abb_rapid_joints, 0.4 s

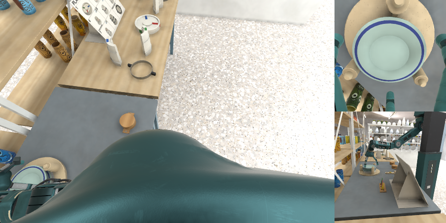R joints -84 48 48 -37 -82 -110, 204 558 97, 0 1 -100, -97 -25 0, 148, tips 0 -92 149, 79 45 149, -78 45 149. Torso joints 681. Base. Camera 92 -10 775, 44 -8 -89, -17 -99 0
MoveAbsJ [-84.0,48.1,48.5,-37.2,-82.0,-109.9], vmax, fine, tool0;
g_MoveTo 147.8;
Set_thumb [0.0,-92.3,148.5];
Set_index [78.6,45.4,149.1];
Set_middle [-78.2,45.2,149.3];
Set_torso [680.7];
Set_base [0.0,0.0,0.0];

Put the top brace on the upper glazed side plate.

MoveAbsJ [-84.0,48.5,52.6,-36.9,-85.7,-112.7], vmax, fine, tool0;
Set_thumb [0.0,-93.0,148.1];
Set_index [79.9,46.0,148.3];
Set_middle [-79.8,46.5,147.9];
